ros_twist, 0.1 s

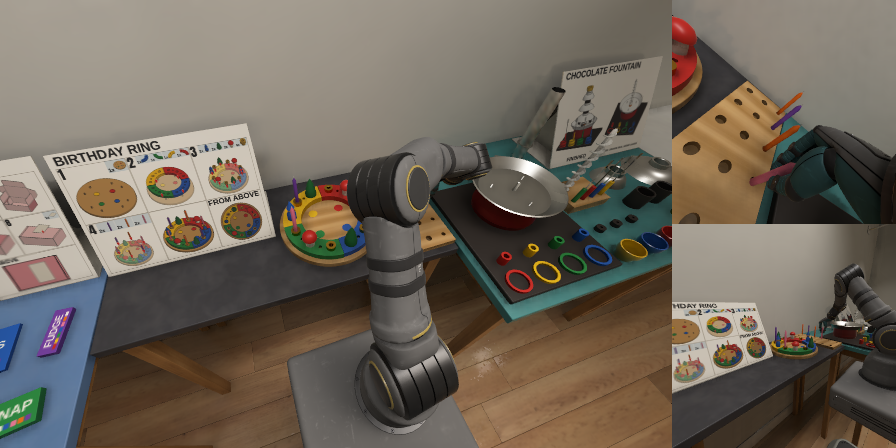R 458 -297 73, 0 0 -100, 97 -26 0, 3, tips 11 29 104, 17 46 106, 3 43 103. Base. Camera 12 134 617, 60 -20 -78, -32 -95 0

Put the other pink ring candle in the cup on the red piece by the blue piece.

twist: {linear: {x: -0.001, y: 0.000, z: 0.034}, angular: {x: 0.00, y: 0.00, z: 0.00}}
gripper: {position: 0.000}
thumb: {thumb_x: 0.000, thumb_y: 0.000, thumb_z: 0.000}
index: {index_x: 0.000, index_y: 0.000, index_z: 0.000}
middle: {middle_x: 0.000, middle_y: 0.000, middle_z: 0.000}
cmd_vel: {linear: {x: 0.000, y: 0.000}, angular: {z: 0.00}}
